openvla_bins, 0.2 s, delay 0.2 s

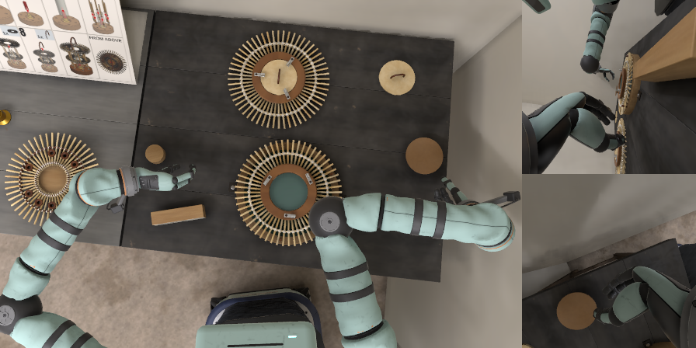R 409 29 1059, -20 -73 65, 13 64 76, 26, tips 13 20 104, 18 59 106, 3 59 106. L -176 -11 1075, 49 -40 78, -87 -21 44, 27, tips 13 -19 105, 18 -58 105, 4 -59 105. Base. Camera 1137, 0 -13 -99

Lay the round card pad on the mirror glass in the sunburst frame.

126 123 146 130 128 126 86 128 128 128 128 128 128 128 128 128 128 128 128 128 128 128 86 128 128 128 128 128 128 128 128 128 128 128 128
